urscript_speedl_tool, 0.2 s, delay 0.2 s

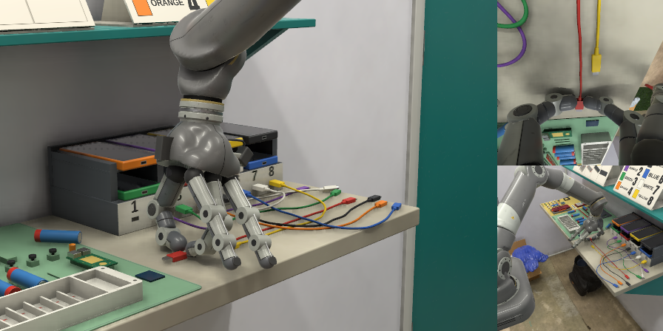R -87 346 1021, -12 97 -21, 69 -7 -72, 9, tips 0 -17 158, 30 124 158, 0 15 160, -30 123 158. Camera 352, 0 22 98, 100 1 0

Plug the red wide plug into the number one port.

speedl(in_tool([-0.010, 0.003, -0.040, 0.00, 0.00, 0.00]), a=5)
rq_move(255)
set_thumb([0.000, 0.000, 0.000])
set_index([0.000, -0.031, 0.022])
set_middle([0.000, 0.005, -0.002])
set_ring([0.000, -0.026, 0.021])
